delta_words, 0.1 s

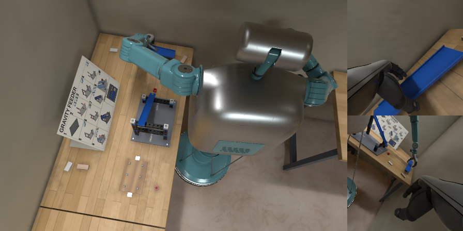R 482 1071 768, 0 100 0, -95 0 33, 21, tips 15 22 125, 15 73 125, 6 43 74. L -88 1232 932, 0 100 1, -22 1 -97, 75, tips 15 -2 124, 21 -92 125, 4 -92 125. Base. Camera 1282, 4 93 36, 100 -5 0

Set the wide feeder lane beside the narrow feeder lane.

R right 0 open 1t500500500i500500500m500500500 L down 4 away 1 close 6t500495500i500503500m500502500 B500500500
